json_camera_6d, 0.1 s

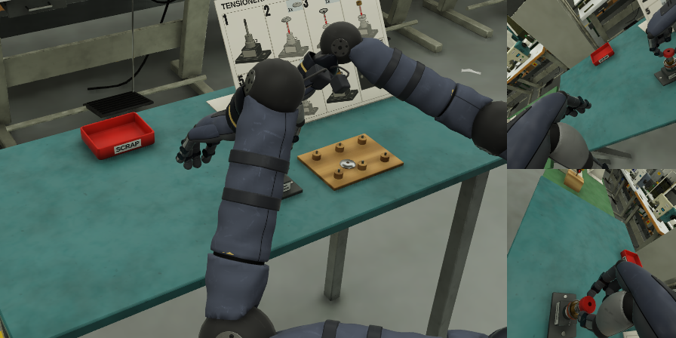R 45 -48 1348, -2 82 57, -100 3 -9, 13, tips 16 27 125, 15 65 126, 7 45 63, -10 42 56, -22 42 51. L -38 8 1066, -2 82 58, 67 44 -60, 96, tips 15 12 123, 21 -106 124, 4 -106 125, -13 -107 122, -28 -104 102. Base. Camera 852, 3 -82 -58
{"right": {"position": [0.045, -0.048, 1.348], "rotation": [0.095, 0.573, -0.814, -0.995, 0.034, -0.092], "gripper": 0.013, "thumb": [0.016, 0.027, 0.125], "index": [0.015, 0.065, 0.126], "middle": [0.007, 0.045, 0.063], "ring": [-0.010, 0.042, 0.056], "little": [-0.022, 0.042, 0.051]}, "left": {"position": [-0.038, 0.008, 1.066], "rotation": [0.742, -0.372, 0.557, 0.669, 0.443, -0.597], "gripper": 0.096, "thumb": [0.015, 0.012, 0.123], "index": [0.021, -0.106, 0.124], "middle": [0.004, -0.106, 0.125], "ring": [-0.013, -0.107, 0.122], "little": [-0.028, -0.104, 0.102]}, "base": [0.000, 0.000, 0.000]}

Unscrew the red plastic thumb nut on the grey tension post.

{"right": {"position": [0.045, -0.048, 1.347], "rotation": [0.096, 0.573, -0.814, -0.995, 0.035, -0.092], "gripper": 0.016, "thumb": [0.016, 0.024, 0.125], "index": [0.015, 0.068, 0.126], "middle": [0.007, 0.045, 0.063], "ring": [-0.011, 0.042, 0.056], "little": [-0.021, 0.042, 0.051]}, "left": {"position": [-0.038, 0.008, 1.066], "rotation": [0.742, -0.372, 0.557, 0.670, 0.443, -0.596], "gripper": 0.096, "thumb": [0.015, 0.012, 0.123], "index": [0.021, -0.106, 0.124], "middle": [0.004, -0.106, 0.125], "ring": [-0.013, -0.107, 0.122], "little": [-0.028, -0.104, 0.102]}, "base": [0.000, 0.000, 0.000]}
